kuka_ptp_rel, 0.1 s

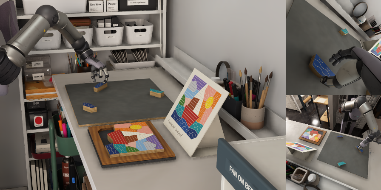R joints 131 -13 27 79 -57 -64 117, 559 -16 51, 0 0 -100, 53 -85 0, 38, tips 12 14 105, 20 65 106, 5 65 105, -8 34 55. Torso joints 770. Base. Camera -482 -1798 675, 55 77 -32, 81 -59 0

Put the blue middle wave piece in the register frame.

PTP_REL {A1 -0.54, A2 0.14, A3 0.24, A4 0.05, A5 -0.70, A6 -0.02, A7 0.60}
GRIP(37.7)
